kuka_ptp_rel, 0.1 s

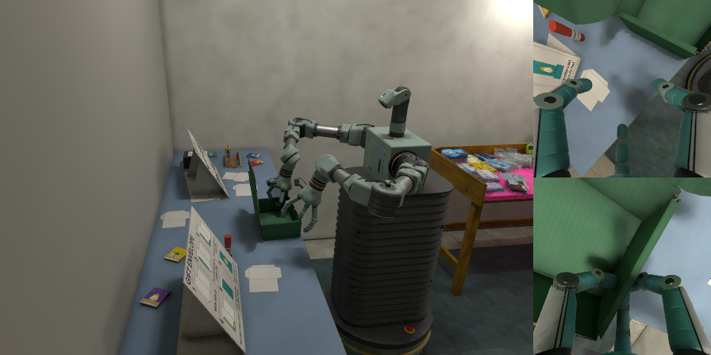R joints 94 31 -105 110 -133 88 -35, 519 -113 44, 27 0 -96, 3 -100 1, 6, tips 0 -15 132, 6 6 131, -7 6 130. L joints 99 54 -92 127 -139 101 -77, 495 243 154, 44 -1 -90, -45 -87 -21, 96, tips 0 56 147, 48 -28 147, -48 -28 147. Torso joints 255. Base. Camera 787 1530 896, -12 -91 -40, -99 13 0

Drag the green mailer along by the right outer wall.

R: PTP_REL {A1 0.00, A2 -0.16, A3 -0.01, A4 -0.14, A5 0.03, A6 0.05, A7 -0.02}
R: GRIP(0.0)
L: PTP_REL {A1 -0.09, A2 0.14, A3 0.02, A4 -0.09, A5 0.06, A6 -0.16, A7 -0.12}
L: GRIP(96.2)
SET_base({forward 2.9, left -21.6, turn_left 0.09})
